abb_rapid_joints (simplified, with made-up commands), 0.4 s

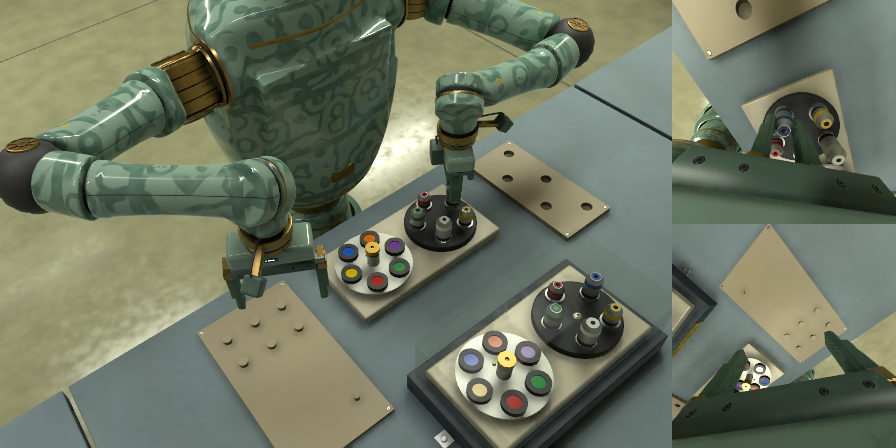R joints 130 62 -114 116 -109 106 -133, 431 -299 1042, 0 0 -100, -49 -87 0, 108. L joints 81 36 -81 130 119 -122 -171, 353 114 926, 1 1 -100, 82 -58 0, 25. Torso joints 300. Camera 936 -494 1764, -58 34 -74, 58 81 -8
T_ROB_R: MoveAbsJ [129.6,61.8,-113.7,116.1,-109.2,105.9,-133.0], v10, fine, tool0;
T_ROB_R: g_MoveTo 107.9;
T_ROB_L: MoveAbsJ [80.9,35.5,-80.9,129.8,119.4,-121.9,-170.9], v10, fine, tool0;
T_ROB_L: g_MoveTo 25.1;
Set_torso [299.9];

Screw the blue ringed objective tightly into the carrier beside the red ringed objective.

T_ROB_L: MoveAbsJ [76.0,34.9,-75.9,129.7,121.2,-128.1,-173.6], v50, fine, tool0;
T_ROB_L: g_MoveTo 18.8;
